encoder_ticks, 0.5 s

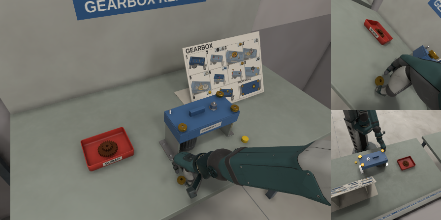R joints 27 10 130 3 0, 480 -198 36, 0 0 -100, 89 -46 0, 25, tips 15 20 124, 15 74 125, 7 44 74. Torso joints 479. Base. Camera 369 170 699, 32 -65 -69, -88 -47 3
2357,2158,3528,2087,2047,25,15,20,124,15,74,125,7,44,74,479,0,0,2048

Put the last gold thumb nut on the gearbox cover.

2357,2187,3535,2050,2047,25,15,20,125,15,74,125,7,44,74,479,0,0,2048
